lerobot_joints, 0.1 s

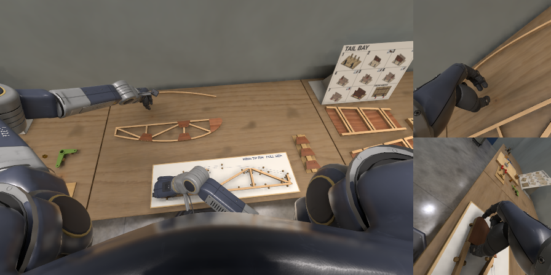R joints 19 -17 -66 97 15 -58 -55, 195 152 37, 7 10 -99, -3 99 10, 48, tips 14 4 124, 15 90 125, 6 45 63, -10 43 56, -22 42 51. L joints 36 84 -126 69 -122 29 -116, 625 239 96, -1 0 -100, -100 0 1, 18, tips 15 -30 124, 24 -63 125, 6 -63 125, -10 -40 66, -21 -39 59. Torso joints 737. Base. Head -6 63. Camera 96 -4 718, 45 -5 -89, -10 -100 0
{"right_j1.pos": 18.6, "right_j2.pos": -16.5, "right_j3.pos": -66.4, "right_j4.pos": 97.0, "right_j5.pos": 15.4, "right_j6.pos": -58.4, "right_j7.pos": -54.9, "right_grip.pos": 50, "right_thumb_x.pos": 14.2, "right_thumb_y.pos": 4.0, "right_thumb_z.pos": 124.3, "right_index_x.pos": 14.7, "right_index_y.pos": 89.9, "right_index_z.pos": 125.2, "right_middle_x.pos": 6.2, "right_middle_y.pos": 44.5, "right_middle_z.pos": 62.9, "right_ring_x.pos": -10.3, "right_ring_y.pos": 42.6, "right_ring_z.pos": 55.7, "right_little_x.pos": -21.9, "right_little_y.pos": 41.8, "right_little_z.pos": 51.2, "left_j1.pos": 35.8, "left_j2.pos": 84.5, "left_j3.pos": -125.6, "left_j4.pos": 68.6, "left_j5.pos": -122.3, "left_j6.pos": 28.7, "left_j7.pos": -116.4, "left_grip.pos": 18, "left_thumb_x.pos": 15.1, "left_thumb_y.pos": -30.5, "left_thumb_z.pos": 124.5, "left_index_x.pos": 23.6, "left_index_y.pos": -63.0, "left_index_z.pos": 125.2, "left_middle_x.pos": 6.5, "left_middle_y.pos": -63.4, "left_middle_z.pos": 125.4, "left_ring_x.pos": -10.1, "left_ring_y.pos": -40.4, "left_ring_z.pos": 65.8, "left_little_x.pos": -21.3, "left_little_y.pos": -38.9, "left_little_z.pos": 59.4, "t1.pos": 736.7, "forward.pos": 0.0, "left.pos": 0.0, "turn_left.pos": 0.0, "pan.pos": -5.7, "tilt.pos": 63.0}

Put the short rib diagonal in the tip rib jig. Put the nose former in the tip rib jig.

{"right_j1.pos": 18.5, "right_j2.pos": -16.6, "right_j3.pos": -66.2, "right_j4.pos": 97.0, "right_j5.pos": 15.6, "right_j6.pos": -58.3, "right_j7.pos": -55.1, "right_grip.pos": 55, "right_thumb_x.pos": 14.1, "right_thumb_y.pos": 0.2, "right_thumb_z.pos": 124.4, "right_index_x.pos": 14.7, "right_index_y.pos": 91.4, "right_index_z.pos": 125.2, "right_middle_x.pos": 6.2, "right_middle_y.pos": 44.6, "right_middle_z.pos": 62.8, "right_ring_x.pos": -10.6, "right_ring_y.pos": 42.1, "right_ring_z.pos": 56.1, "right_little_x.pos": -21.5, "right_little_y.pos": 41.7, "right_little_z.pos": 51.3, "left_j1.pos": 35.8, "left_j2.pos": 84.5, "left_j3.pos": -125.6, "left_j4.pos": 68.6, "left_j5.pos": -122.3, "left_j6.pos": 28.7, "left_j7.pos": -116.4, "left_grip.pos": 19, "left_thumb_x.pos": 14.3, "left_thumb_y.pos": -30.5, "left_thumb_z.pos": 124.5, "left_index_x.pos": 23.6, "left_index_y.pos": -63.7, "left_index_z.pos": 125.2, "left_middle_x.pos": 6.5, "left_middle_y.pos": -63.5, "left_middle_z.pos": 125.4, "left_ring_x.pos": -10.1, "left_ring_y.pos": -40.6, "left_ring_z.pos": 65.8, "left_little_x.pos": -21.4, "left_little_y.pos": -39.0, "left_little_z.pos": 59.5, "t1.pos": 736.7, "forward.pos": -0.1, "left.pos": -0.1, "turn_left.pos": 0.0, "pan.pos": -5.7, "tilt.pos": 62.9}
